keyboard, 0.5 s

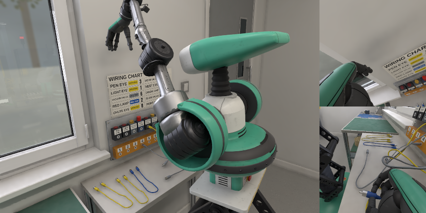R 218 598 1147, 21 85 -48, -91 0 -41, 2, tips 17 34 106, 19 57 108, 7 45 62, -10 43 56, -22 42 51. L -178 -24 983, -2 100 2, 79 3 -61, 96, tips 15 12 123, 21 -106 124, 4 -106 125, -13 -107 122, -28 -104 102. Base. Camera 666, -1 27 96, 100 5 0

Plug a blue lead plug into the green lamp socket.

R> a12 r22 s24 q16 x2 thumb -1 -8 4 index -2 6 4
